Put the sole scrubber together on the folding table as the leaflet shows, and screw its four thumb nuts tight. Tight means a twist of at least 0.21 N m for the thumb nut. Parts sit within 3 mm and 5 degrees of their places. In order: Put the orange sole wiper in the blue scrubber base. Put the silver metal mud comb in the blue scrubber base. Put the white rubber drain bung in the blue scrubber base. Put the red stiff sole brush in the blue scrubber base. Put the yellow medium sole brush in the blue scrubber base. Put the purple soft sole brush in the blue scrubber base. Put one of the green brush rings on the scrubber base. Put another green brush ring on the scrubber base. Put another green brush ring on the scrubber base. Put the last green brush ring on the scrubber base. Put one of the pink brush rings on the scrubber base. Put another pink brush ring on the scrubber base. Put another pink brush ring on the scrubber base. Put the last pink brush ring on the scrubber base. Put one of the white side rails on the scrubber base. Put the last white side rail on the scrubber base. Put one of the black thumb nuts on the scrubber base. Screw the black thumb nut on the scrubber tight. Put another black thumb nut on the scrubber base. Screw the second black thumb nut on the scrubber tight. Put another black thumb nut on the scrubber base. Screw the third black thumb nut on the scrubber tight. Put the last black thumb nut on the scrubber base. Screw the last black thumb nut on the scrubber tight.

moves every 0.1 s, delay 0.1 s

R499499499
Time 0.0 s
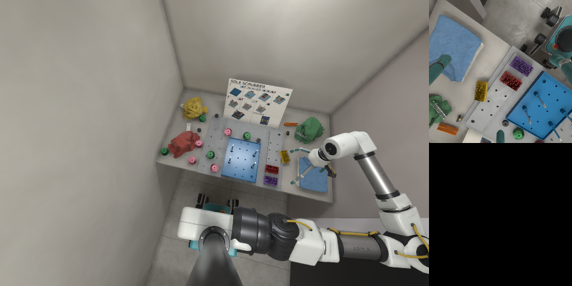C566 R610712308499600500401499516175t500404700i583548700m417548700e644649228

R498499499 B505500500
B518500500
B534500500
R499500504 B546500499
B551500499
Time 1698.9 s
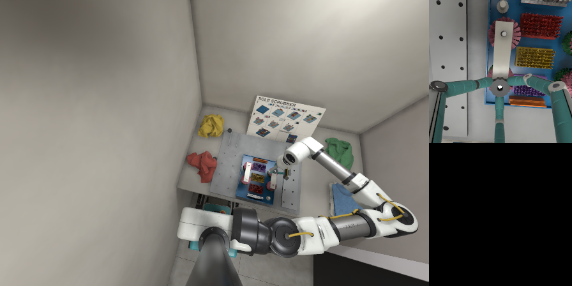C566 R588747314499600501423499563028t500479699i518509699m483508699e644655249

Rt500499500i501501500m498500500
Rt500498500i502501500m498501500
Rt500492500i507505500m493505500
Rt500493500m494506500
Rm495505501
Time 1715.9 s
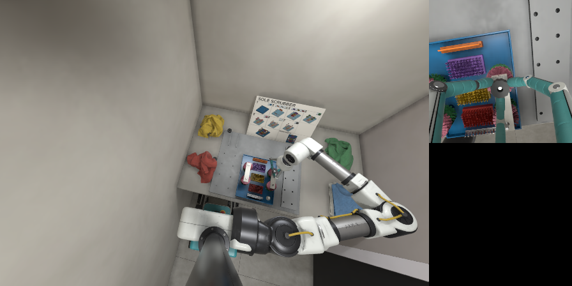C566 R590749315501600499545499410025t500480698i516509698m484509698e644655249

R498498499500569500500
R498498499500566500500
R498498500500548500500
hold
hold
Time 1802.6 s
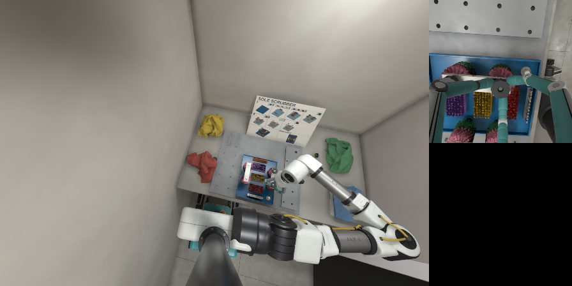C566 R584749294500600499435499424024t500482698i518507699m487512698e644661232

R499499499500527499500i471495490m515477491
hold
R499498499500511500500m516476491
R499498499500504500500
Ri471496490m515475490
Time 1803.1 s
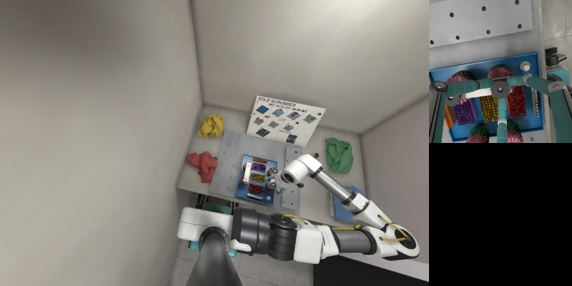C566 R584749293500600499419499441024t500481698i517508699m486512698e644661232

hold
R499499500500503500500
R499499500500514500500
R499498500500525500500
R499498500500525500500i474493490m516475489
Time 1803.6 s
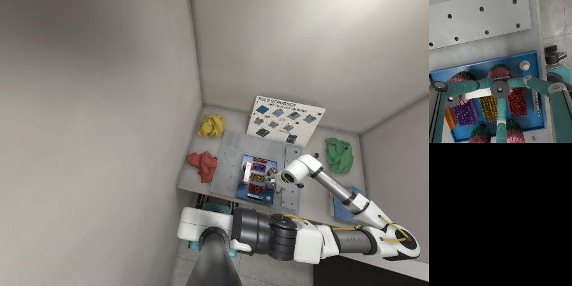C566 R584749293499600499417499445024t500481698i515510698m485511699e644661232

hold
Rm515474489
hold
hold
hold
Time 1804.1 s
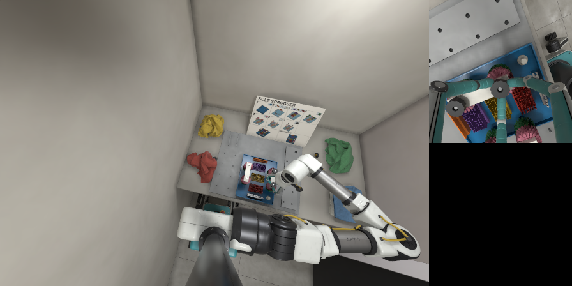C566 R584749293499600499407499463024t500481698i515510698m485511698e644661232

R499499500500514499500m515473489
R499499500500526499500
R499499500500525499500
R499499499500516500500
hold
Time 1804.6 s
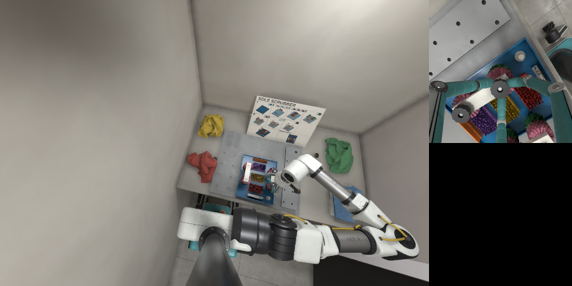C566 R584749293499600499401499485024t500481698i516509698m485511698e644662232

hold
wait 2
Rt500509498i487497496m509489496
Rt500501500i500500501m500500501
Rt500499500i501501500m499500500
R499499499t500498500i501501500m498500500
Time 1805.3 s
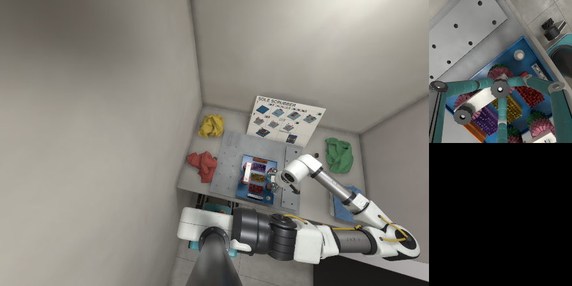C566 R584749293499600499401499487027t500480698i518509699m485513699e644661232

Rt500498499i501501499m498499499
Rt500497500i502501500m497499500
Rt500491501i508505500m490503500
Rt500490502i510506501m486504501
Rt500492501m490504501
Rm496501500
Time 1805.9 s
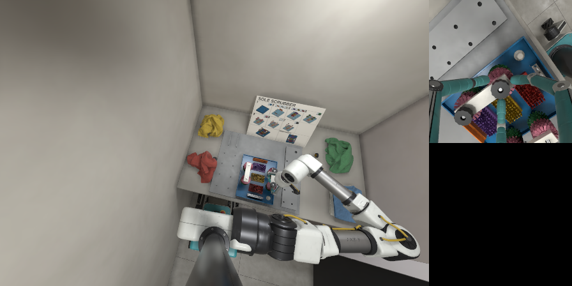C566 R584749293499600499401499487049t500469699i526515699m472516699e644661232

Rt500498500
Ri501501500
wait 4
R499490500t500494500i505503500m495503500
R500480500t500489500i510506500m490506500
R503468503500501500500t500489500i510506500m490506500
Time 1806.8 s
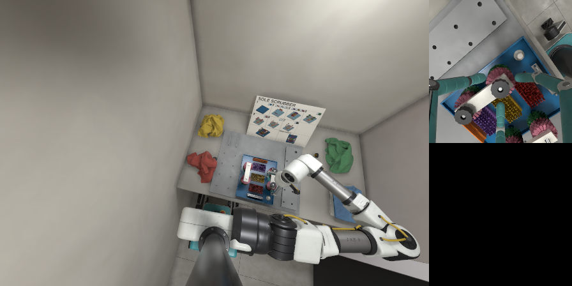C566 R584748293499600499401499487060t500463699i531518699m469518699e644661232

R509464507t500493500
R521472515500503500500
R535484523500504500500
R544495529500505500500
R548501532500505500500
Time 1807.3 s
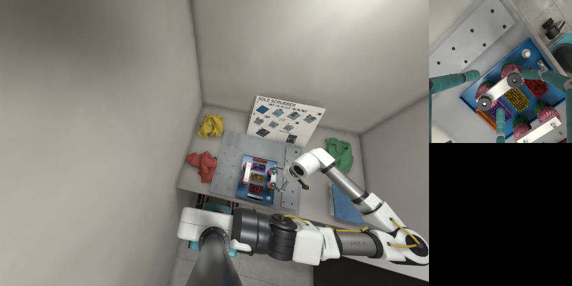C566 R592738298499600499400499491078t500454699i539523699m461523699e645654230

R550503534501505499500
R550503534501505499500
R550503534501506499500
R549504533500506499500e500513510
R549505533500506499500
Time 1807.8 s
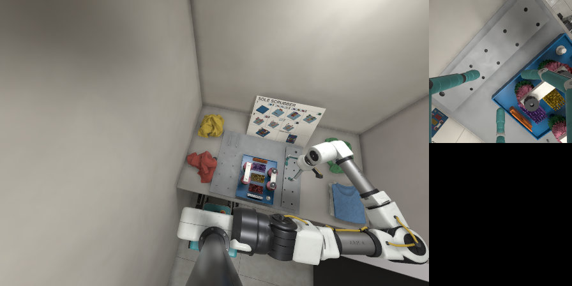C566 R612739312499600499400499498078t500454699i540523699m461523699e644656231

R549505532500505499500
R550505532501505499500
R550506532501505499500
R548510531501505499500
R545516530500505499500
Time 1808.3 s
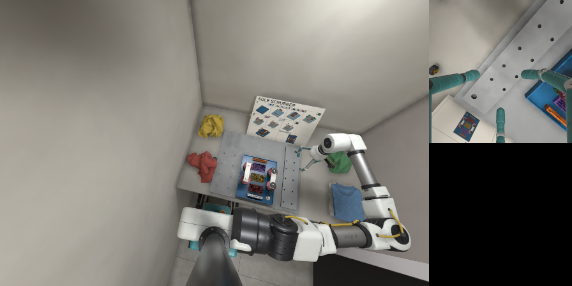C566 R635743327499600499400499506078t500454699i540523699m461523699e643667239

R542522529500504499500
R541527528500504499500
R541531527501504499500
R540532527501504499500
R537532524
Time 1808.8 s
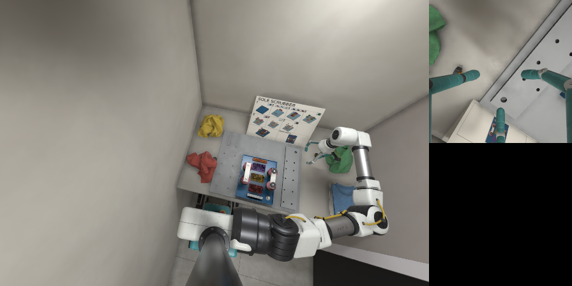C566 R650753337498600499401498511078t500454699i540523699m461523699e641675249

R534529521501503498500
R528525517501503498500
R524521514
R517516511500502499500
R513512508
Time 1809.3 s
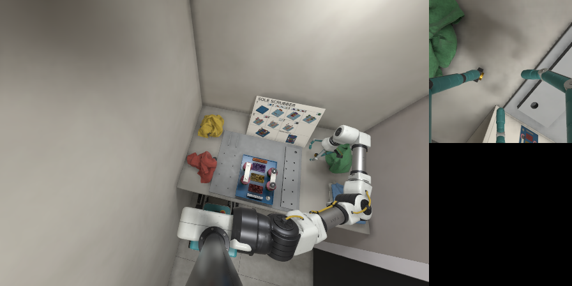C566 R663764345499600500401499515078t500454699i540523699m461523699e636682260

R507506505
hold
hold
hold
hold
hold
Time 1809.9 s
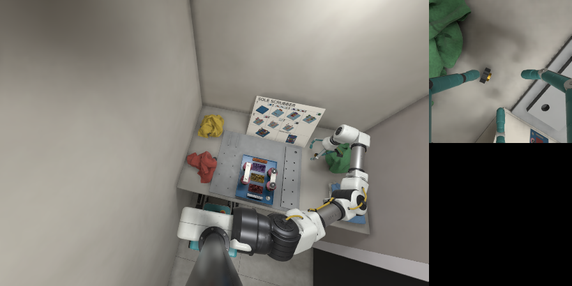C566 R666767347499600499401499516078t500454699i540523699m461523699e634683265

R499498499
R499497499
hold
R499497499
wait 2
R500501500501499500500
R502504501501497500500
R504508502500495500500
